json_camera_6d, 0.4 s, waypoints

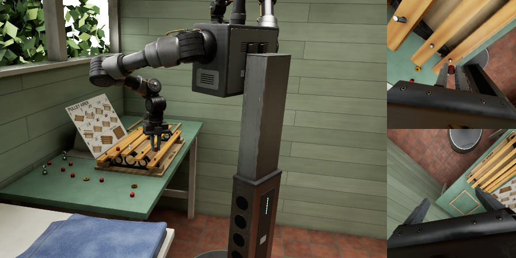R 126 -468 1796, -3 96 29, -70 19 -69, 110. L -177 89 1476, -4 96 29, 91 -9 41, 17. Base. Camera 642, 3 -95 -30
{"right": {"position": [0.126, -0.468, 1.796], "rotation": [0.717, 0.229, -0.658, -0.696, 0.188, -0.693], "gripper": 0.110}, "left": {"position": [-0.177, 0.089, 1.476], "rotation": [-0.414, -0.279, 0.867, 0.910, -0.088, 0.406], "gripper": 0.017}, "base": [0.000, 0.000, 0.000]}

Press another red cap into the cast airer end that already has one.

{"right": {"position": [0.125, -0.468, 1.794], "rotation": [0.717, 0.230, -0.657, -0.696, 0.189, -0.693], "gripper": 0.110}, "left": {"position": [-0.179, 0.095, 1.478], "rotation": [-0.414, -0.283, 0.865, 0.910, -0.092, 0.405], "gripper": 0.000}, "base": [0.000, 0.000, 0.000]}
